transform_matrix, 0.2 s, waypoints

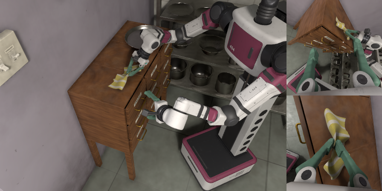R 534 -303 946, 62 -1 -79, 31 -92 25, 2. L 549 -4 1007, 15 -87 -47, -12 -49 87, 100. Camera 813 620 1818, -24 -63 -74, -92 38 -3
right matrix: 0.722 0.311 0.618 0.534 0.401 -0.916 -0.007 -0.303 0.564 0.253 -0.786 0.946; gripper: 0.002
left matrix: 0.982 -0.115 0.151 0.549 0.077 -0.488 -0.870 -0.004 0.174 0.865 -0.470 1.007; gripper: 0.100

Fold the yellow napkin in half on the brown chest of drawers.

right matrix: 0.722 0.312 0.617 0.534 0.400 -0.916 -0.006 -0.302 0.564 0.251 -0.787 0.945; gripper: 0.000
